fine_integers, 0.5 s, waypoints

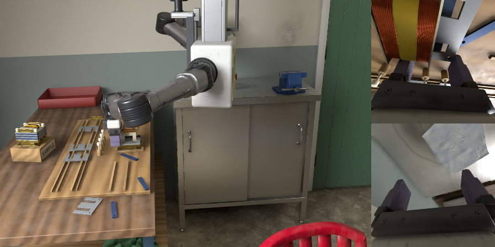R 48 -623 283, 0 0 -100, 0 100 0, 94. L 392 295 59, 0 0 -100, -23 97 0, 63. Base. Camera -167 1787 703, 16 -92 -35, -99 -16 -2
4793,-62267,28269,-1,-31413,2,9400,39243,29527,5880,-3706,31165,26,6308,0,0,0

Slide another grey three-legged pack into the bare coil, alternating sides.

4807,-62263,28270,0,-31416,0,9400,39387,28832,5950,-3698,31161,21,7708,-9,-4,3
